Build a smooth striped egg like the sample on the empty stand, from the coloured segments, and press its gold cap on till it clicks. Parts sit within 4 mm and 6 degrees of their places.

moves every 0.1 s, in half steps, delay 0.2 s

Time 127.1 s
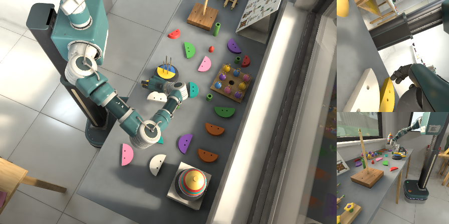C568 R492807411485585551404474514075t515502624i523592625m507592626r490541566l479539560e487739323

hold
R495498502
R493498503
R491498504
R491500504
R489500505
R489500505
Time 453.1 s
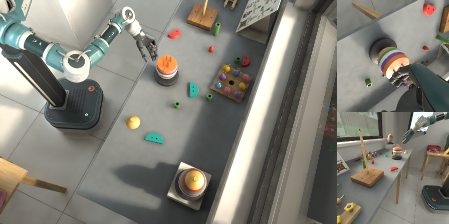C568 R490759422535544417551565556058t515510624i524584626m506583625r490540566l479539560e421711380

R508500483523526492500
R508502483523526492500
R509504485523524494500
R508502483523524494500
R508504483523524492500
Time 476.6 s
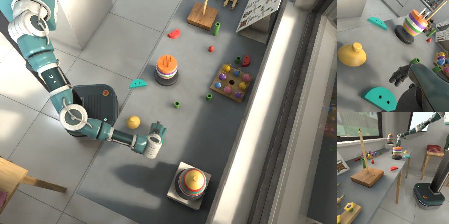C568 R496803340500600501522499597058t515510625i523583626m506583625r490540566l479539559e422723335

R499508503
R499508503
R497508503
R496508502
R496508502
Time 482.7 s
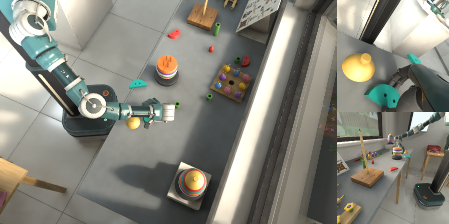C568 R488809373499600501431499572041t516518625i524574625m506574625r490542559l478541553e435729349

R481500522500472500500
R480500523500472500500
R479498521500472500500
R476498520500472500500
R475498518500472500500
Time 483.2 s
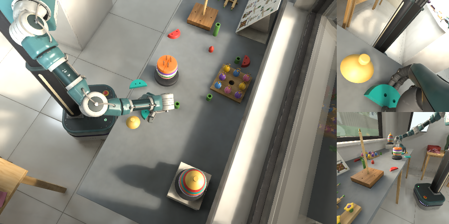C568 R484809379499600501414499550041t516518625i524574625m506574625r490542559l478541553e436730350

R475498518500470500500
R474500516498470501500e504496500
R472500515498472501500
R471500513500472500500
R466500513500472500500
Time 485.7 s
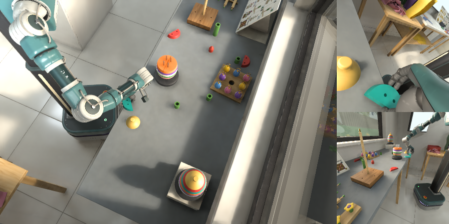C568 R458809388499600500404499472044t515517625i524576625m507575625r490542559l478541553e431730346

Rt500494500i500506500m500507500r500500502l501498503
Rt500496500
Ri500502500r500500502l500499504
Rr500500502
Rr500500502l500500502
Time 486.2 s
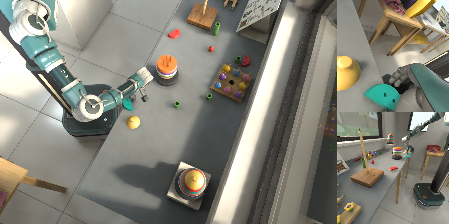C568 R458809388499600500404499472057t515511625i524582625m507582625r490542561l479539556e431730346

Rr500500502l500500502
Rr500500502
R498498501
R498486501498498501500r500499501
R497472503r500499501l501500500
R494460507500502496500
R488456512500504491500r500499501
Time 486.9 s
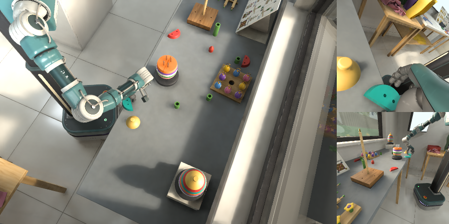C568 R458808388499600500404499472058t515510625i524583625m507583625r490541565l478539560e432729345

R476468524500506480500
R469486534499508474500
R477494526499506483500t500501500
R492498510499502494500
R499500503
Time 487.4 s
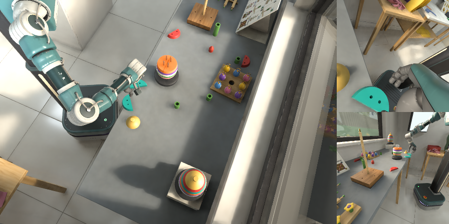C568 R454800393512599499404511476058t515510625i524583625m507583625r490540566l479539560e428726341

R498500501
hold
hold
hold
R498500501
hold
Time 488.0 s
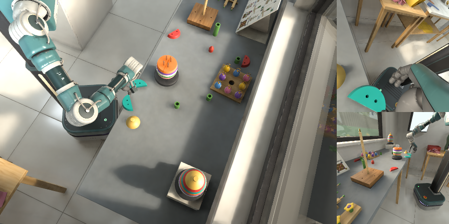C568 R454800394515599499404514477057t515511625i524583625m507583625r490540566l479539560e428726340

hold
R482498519500504485500t500502500i500497500m500497500
R466498537500508471500t500508500i500492500m500492500
R462496542500510467500t500511500i500488500m500488500
R467498539499510465500t500502500i500499500m500499500
R473502537499510465500t500505499i500497499m500498499r500500499l500500499
R478504534500510467500t500501500i500497500m500497500r500501500l500499500
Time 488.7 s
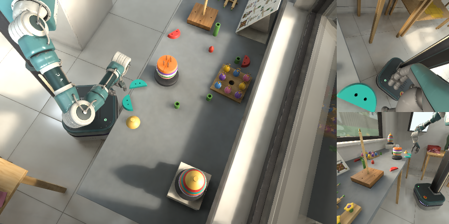C568 R448799401537593497408536483039t515519625i524573625m507574625r490540566l479539560e424728339

R485508529500512467500t500504500r500501500l500499500
R490514527498512468500t500501500i500501500m499500500r500500501l500500501
R494516525498510468500t500507499i500498500m500498500r500500499l500501499
R496516524500510467500t500502500i500499500m500499500r500499500l500501500
R498518525499510465500t500503500m500498500r500500499l500500499
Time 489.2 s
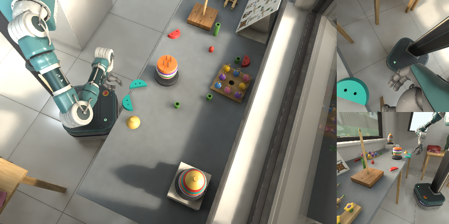C568 R446801408561579491421560491036t515521625i524572625m506572625r490540566l479539560e421734341

R500518524499510465500t500499500r500500501l500500501
R498518525500510467500
R499518522500510467500
R501518522498510466500
R502518519498510466500
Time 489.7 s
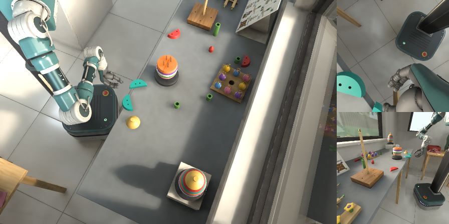C568 R447806415583553483446584498032t515524624i524570625m506570625r490540566l479539560e415744349

R504518518500510467500
R507516515500510467500
R508518512498510466500
R511518510498510468500
R509516509500508471500
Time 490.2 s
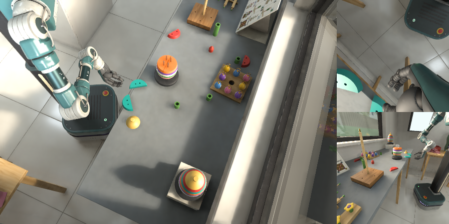C568 R449809418593528475472596501032t515524624i524570625m506570625r490540566l479539560e412751356

R508512507500506476500
R507508506501504482500
R504506505499502487500
R502502504499502494500
hold
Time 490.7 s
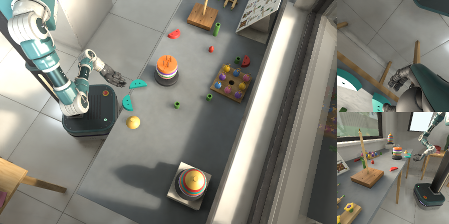C568 R452812419595506468495600502032t515524624i524570625m506570625r490540566l479539560e409756362

hold
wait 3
R501500502
hold
hold
R498500501
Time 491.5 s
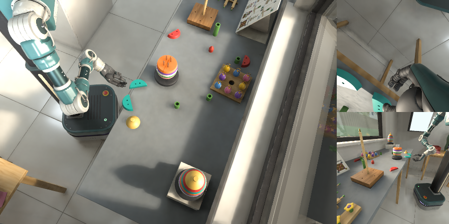C568 R452812420595504468496600502032t515524624i524570625m506570625r490540566l479539560e409757363

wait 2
R502500499
R505500498
R509498496
R509498496
R507498497
R505498498
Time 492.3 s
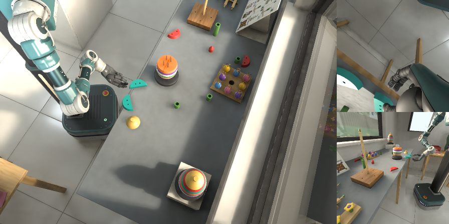C568 R454812419595504468496600502032t515524624i524570625m506570625r490540566l479539560e410756363

R508500498e510492498
R510500498
R510498498
R508498498
R508500498
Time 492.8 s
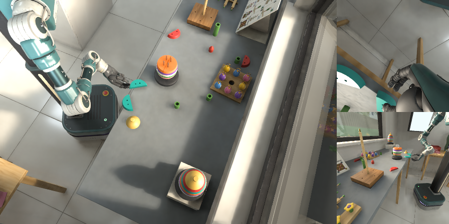C568 R457812417595504468496600502032t515524624i524570625m506570625r490540566l479539560e412755362

R508500498
R508500498
R507500497
R509500496
R510498498
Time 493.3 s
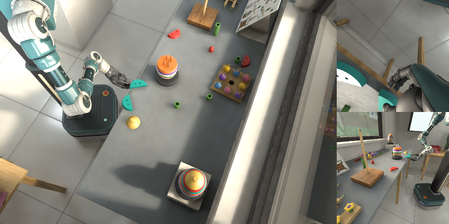C568 R459812417595504468496600502032t515524624i524570625m506570625r490540566l479539560e413754362

R506498499
R504498500
hold
R500500500
R500500500
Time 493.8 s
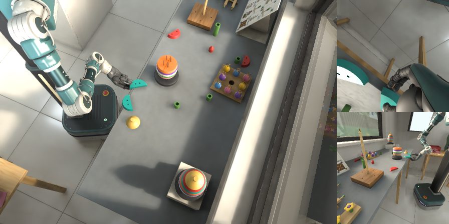C568 R462812416595504468496600502032t515524624i524570625m506570625r490540566l479539560e413754361

hold
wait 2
Rt500504500i500495500m500495500
hold
Rt500504500i500495500m500495500
Rt500504500i500495500m500495500
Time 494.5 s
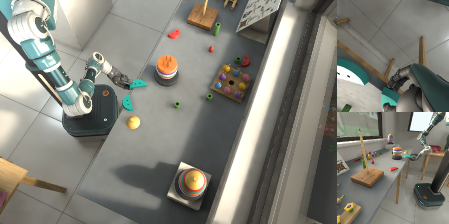C568 R462812416595504468496600502030t515524624i524569625m506569625r490540566l479539560e414754361

Ri500495500m500495500
Rt499503500i500495500m500495500
Rt499503500i500495500m500495500
Rt500504500i500495500m500495500
Rt500504500i500494500m500495500
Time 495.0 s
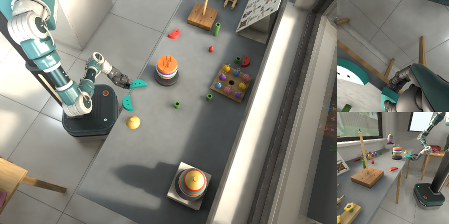C568 R462812416595504468496600502016t515530624i524561625m506561625r490540566l479539560e414754361

Rt501500500i500497500m500499500
Rt501508498i499496499m500496498r500500499l500500499
Rt502517494i498494497m500493496r500500497l501500497
Rt502523492i498491496m499491495
Rt502521492m499491495r500500497
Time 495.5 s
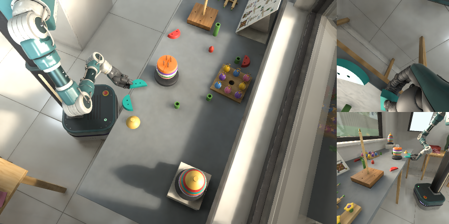C568 R462812416595504468496600502011t515531624i524556626m506557626r490540566l479539560e414754361

Rt502521492i498489495m499489495r500500497l500500497
Rt502521493i497489496r500500497
Rr500500497
Rr500500497l501501498
hold
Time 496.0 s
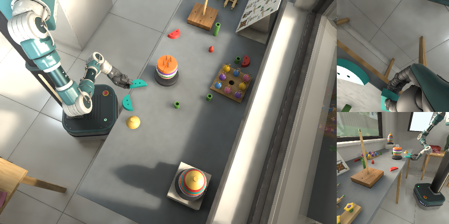C568 R462812416595504468496600502009t515533624i524556625m506557625r490540561l479539555e414754361

Rr500501497l500501498
hold
hold
Rr499501499l500501499
hold
hold
Rr500501499l500501499
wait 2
R498486501
R499472503
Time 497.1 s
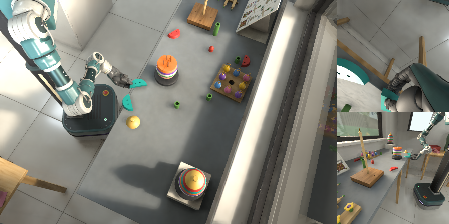C568 R462812416595504468496600502009t515533624i523557626m506557625r490542556l478542551e414754361

R502456504
R504442505499502498500
R514430511499510498500
R525422521499516498500
R533418529499520498500
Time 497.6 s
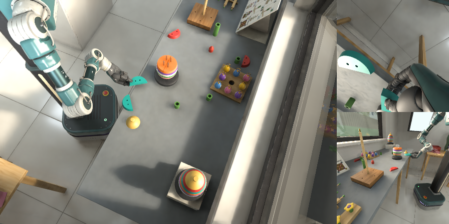C568 R463801416594504467496600502009t515533624i523557626m506557625r490542556l478542551e416752359

R536418532499522498500
R538418531499522498500e546504552
R541420532499522498500e517520562
R545426532499522498500e461552588
R545436532499524498500t501521492m500490495r500501500e437562612
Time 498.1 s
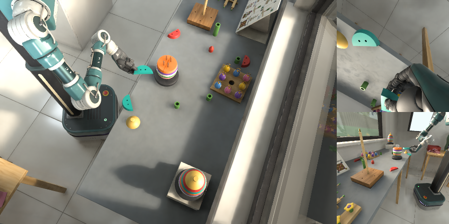C568 R471781422587504451497600502009t515533624i523557626m506557625r490542556l478542551e424753369

R553448533499526498500e463542627
R567460540499528498500e503514626
R578474546499528498500e537488615
R581486547499526498500e559468596
R572494542499522498500e566460571
